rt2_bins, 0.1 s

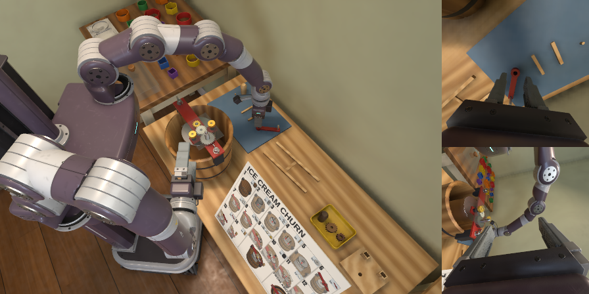R 331 -36 391, -6 100 0, 0 0 100, 94. L 519 326 69, 0 0 -100, 12 99 0, 37. Base. Camera 504 -405 1078, -11 50 -86, 99 9 -8

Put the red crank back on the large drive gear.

0 128 128 128 128 128 128 0 128 129 122 128 128 128 155 128 128 128
